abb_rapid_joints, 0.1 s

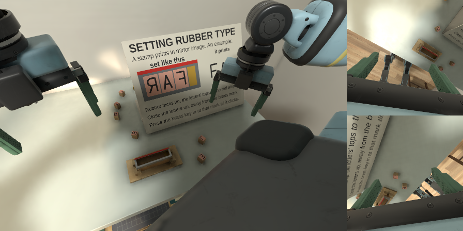R joints 74 92 -31 131 105 -95 105, 339 -388 941, -3 12 -99, -90 -43 -2, 110. L joints 130 10 -69 95 102 -112 90, 432 -3 1058, 0 0 -100, 0 -100 0, 110. Torso joints 355. Base. Head -39 48. Camera 193 -50 1254, 52 -42 -74, -63 -78 0
T_ROB_R: MoveAbsJ [74.0,91.9,-31.4,130.7,105.4,-95.1,105.3], vmax, fine, tool0;
T_ROB_R: g_MoveTo 110.0;
T_ROB_L: MoveAbsJ [129.5,9.6,-68.7,95.3,101.5,-111.6,89.5], vmax, fine, tool0;
T_ROB_L: g_MoveTo 110.0;
Set_torso [354.8];
Set_base [0.0,0.0,0.0];
Set_head [-39.0,47.9];

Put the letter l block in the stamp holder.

T_ROB_R: MoveAbsJ [72.7,85.7,-31.9,132.8,100.3,-96.9,117.1], vmax, fine, tool0;
